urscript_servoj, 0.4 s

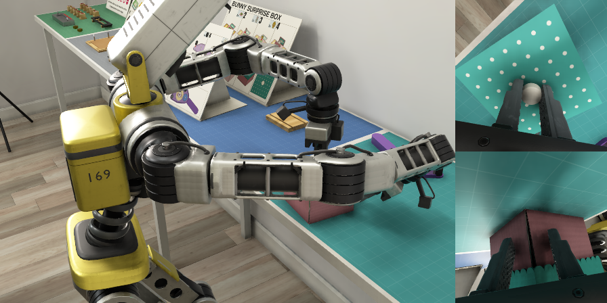R joints 90 30 -104 52 -37 103 63, 469 -161 43, -58 51 -64, -66 -75 0, 40. L joints 102 -7 -89 72 101 -93 39, 411 -111 103, 0 0 -100, 65 76 0, 20. Torso joints 340. Base. Camera -92 -1053 713, 26 84 -47, 95 -32 -5
servoj([1.5736, 0.5161, -1.8188, 0.9088, -0.6383, 1.7917, 1.1070]) # right
rq_move(162) # right
servoj([1.7752, -0.1143, -1.5592, 1.2595, 1.7686, -1.6170, 0.6762]) # left
rq_move(208) # left
set_torso([0.340])
set_base([0.000, 0.000, 0.0000])

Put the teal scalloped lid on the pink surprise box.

servoj([1.5681, 0.4948, -1.8187, 0.8470, -0.6423, 1.8229, 1.0812]) # right
servoj([1.7653, -0.1124, -1.5650, 1.2660, 1.7603, -1.6082, 0.6795]) # left
rq_move(226) # left
set_base([0.000, 0.000, 0.0001])
